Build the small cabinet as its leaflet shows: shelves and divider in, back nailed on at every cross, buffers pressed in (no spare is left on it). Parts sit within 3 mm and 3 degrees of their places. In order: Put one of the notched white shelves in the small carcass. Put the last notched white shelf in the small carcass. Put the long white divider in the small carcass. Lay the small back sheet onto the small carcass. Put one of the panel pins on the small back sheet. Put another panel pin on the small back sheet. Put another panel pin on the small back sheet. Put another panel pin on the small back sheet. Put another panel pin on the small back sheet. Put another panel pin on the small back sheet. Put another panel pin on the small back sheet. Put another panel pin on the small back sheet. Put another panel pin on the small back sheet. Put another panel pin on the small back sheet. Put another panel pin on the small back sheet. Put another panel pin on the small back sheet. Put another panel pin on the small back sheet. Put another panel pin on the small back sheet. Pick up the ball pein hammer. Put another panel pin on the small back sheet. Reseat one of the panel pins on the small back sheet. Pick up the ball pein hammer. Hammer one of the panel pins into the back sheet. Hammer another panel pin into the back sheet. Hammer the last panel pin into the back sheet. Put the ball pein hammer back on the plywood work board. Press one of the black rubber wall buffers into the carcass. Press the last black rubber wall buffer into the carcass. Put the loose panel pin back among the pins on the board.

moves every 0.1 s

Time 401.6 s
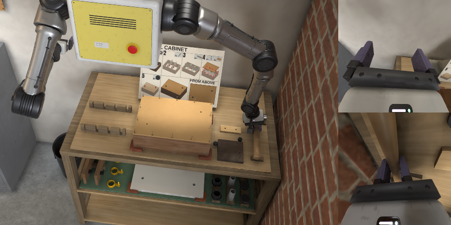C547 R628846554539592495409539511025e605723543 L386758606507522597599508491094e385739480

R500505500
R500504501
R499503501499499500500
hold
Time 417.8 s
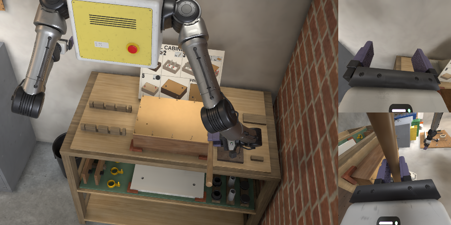C547 R556801496404527511473404503024e553727461 L386758606507522597599508491094e385738480

R500512500
R501506500
hold
hold
hold
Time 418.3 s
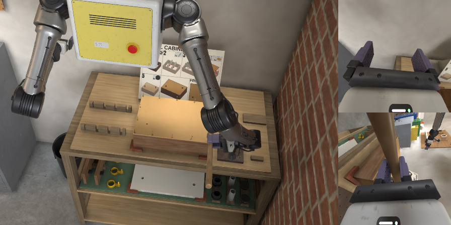C547 R556803496405528511472404503024e553729463 L386758606507522597599508491094e385738480

hold
R500500500
R500501500
R500502499
R501502499
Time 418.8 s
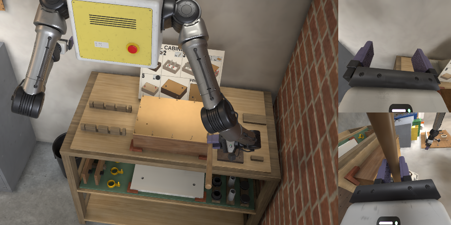C547 R556804495405528511472404503024e553730463 L386758606507522597599508491094e385738480

R501501500
R501501501
R500501500
R500501500
